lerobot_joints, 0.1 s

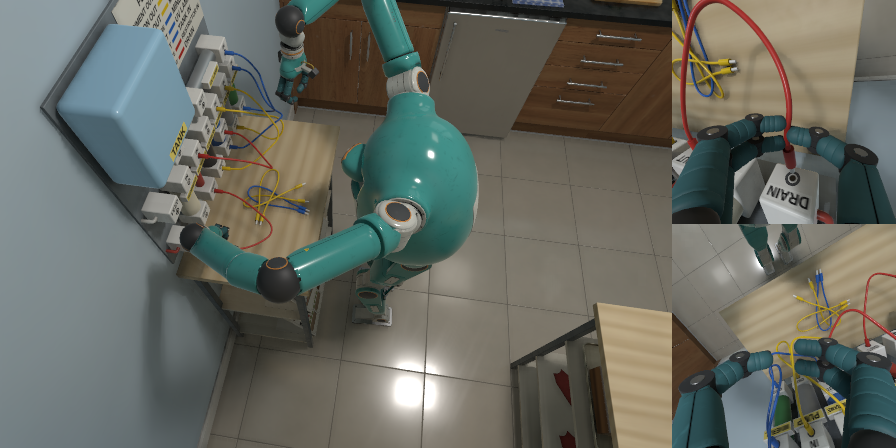R joints 149 71 -105 111 135 -86 -4, 351 -150 1202, 1 5 -100, 42 91 5, 20, tips 0 -19 130, 12 18 131, -12 18 131. L joints 111 71 -114 89 -47 53 101, 524 245 962, 7 -37 -93, 18 92 -35, 0, tips 0 11 130, 12 -6 132, -12 -5 131. Torso joints 475. Base. Camera 94 749 2109, 7 -48 -88, -99 -15 0
{"right_j1.pos": 149.0, "right_j2.pos": 71.3, "right_j3.pos": -105.3, "right_j4.pos": 111.1, "right_j5.pos": 134.6, "right_j6.pos": -85.8, "right_j7.pos": -3.9, "right_grip.pos": 16, "right_thumb_x.pos": 0.0, "right_thumb_y.pos": -19.4, "right_thumb_z.pos": 129.5, "right_index_x.pos": 11.5, "right_index_y.pos": 17.9, "right_index_z.pos": 131.0, "right_middle_x.pos": -11.5, "right_middle_y.pos": 17.8, "right_middle_z.pos": 130.9, "left_j1.pos": 111.0, "left_j2.pos": 71.3, "left_j3.pos": -114.1, "left_j4.pos": 89.3, "left_j5.pos": -47.1, "left_j6.pos": 52.9, "left_j7.pos": 100.6, "left_grip.pos": 0, "left_thumb_x.pos": 0.0, "left_thumb_y.pos": 11.2, "left_thumb_z.pos": 130.2, "left_index_x.pos": 11.5, "left_index_y.pos": -5.7, "left_index_z.pos": 131.6, "left_middle_x.pos": -11.5, "left_middle_y.pos": -5.4, "left_middle_z.pos": 131.5, "t1.pos": 475.3, "forward.pos": 0.0, "left.pos": 0.0, "turn_left.pos": 0.0}

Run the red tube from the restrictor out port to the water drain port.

{"right_j1.pos": 149.0, "right_j2.pos": 71.3, "right_j3.pos": -105.3, "right_j4.pos": 111.1, "right_j5.pos": 134.6, "right_j6.pos": -85.8, "right_j7.pos": -3.9, "right_grip.pos": 16, "right_thumb_x.pos": 0.0, "right_thumb_y.pos": -19.8, "right_thumb_z.pos": 129.8, "right_index_x.pos": 11.5, "right_index_y.pos": 18.2, "right_index_z.pos": 131.2, "right_middle_x.pos": -11.5, "right_middle_y.pos": 18.1, "right_middle_z.pos": 131.2, "left_j1.pos": 110.7, "left_j2.pos": 70.9, "left_j3.pos": -113.6, "left_j4.pos": 88.0, "left_j5.pos": -46.8, "left_j6.pos": 53.5, "left_j7.pos": 99.4, "left_grip.pos": 0, "left_thumb_x.pos": 0.0, "left_thumb_y.pos": 3.7, "left_thumb_z.pos": 126.1, "left_index_x.pos": 11.5, "left_index_y.pos": 0.5, "left_index_z.pos": 128.1, "left_middle_x.pos": -11.5, "left_middle_y.pos": 0.2, "left_middle_z.pos": 128.1, "t1.pos": 475.3, "forward.pos": 0.0, "left.pos": 0.0, "turn_left.pos": 0.0}
